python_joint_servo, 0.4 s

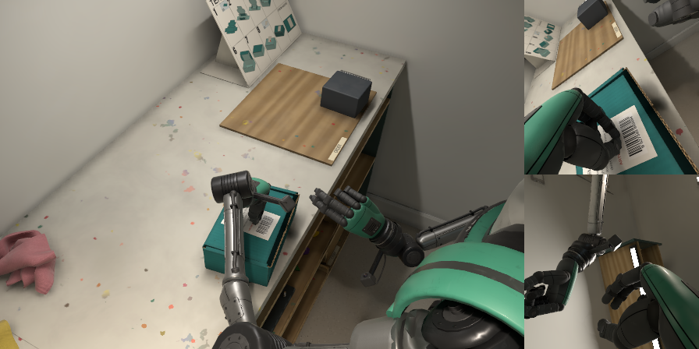R joints 5 41 -59 104 50 59 -82, 406 -65 174, 99 1 13, -10 66 74, 20, tips 15 29 124, 24 64 125, 7 64 125, -10 40 66, -22 39 59. L joints 48 25 -56 83 65 -60 -26, 514 9 85, 1 0 -100, -40 92 0, 0, tips 14 -40 122, 17 -52 124, 6 -44 68, -10 -40 61, -21 -40 55. Torso joints 332. Base. Camera 44 536 906, 47 -54 -70, -74 -68 2
right.servo_j([0.085, 0.711, -1.023, 1.820, 0.873, 1.026, -1.438])
right.gripper.move(0.020)
right.move_thumb(0.015, 0.029, 0.124)
right.move_index(0.024, 0.064, 0.125)
right.move_middle(0.007, 0.064, 0.125)
right.move_ring(-0.010, 0.040, 0.066)
right.move_little(-0.022, 0.039, 0.059)
left.servo_j([0.844, 0.435, -0.976, 1.441, 1.130, -1.049, -0.460])
left.gripper.move(0.000)
left.move_thumb(0.014, -0.040, 0.122)
left.move_index(0.017, -0.052, 0.124)
left.move_middle(0.006, -0.044, 0.068)
left.move_ring(-0.010, -0.040, 0.061)
left.move_little(-0.021, -0.040, 0.055)
torso.move(0.332)
base.move(0.000, 0.000, 0.000)

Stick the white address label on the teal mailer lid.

right.servo_j([0.085, 0.712, -1.022, 1.821, 0.874, 1.025, -1.439])
right.move_little(-0.021, 0.039, 0.059)
left.servo_j([0.810, 0.477, -1.019, 1.567, 1.081, -1.037, -0.352])
left.gripper.move(0.001)
left.move_thumb(0.016, -0.048, 0.120)
left.move_index(0.018, -0.044, 0.120)
left.move_middle(0.006, -0.044, 0.064)
left.move_ring(-0.010, -0.041, 0.058)
left.move_little(-0.021, -0.041, 0.052)
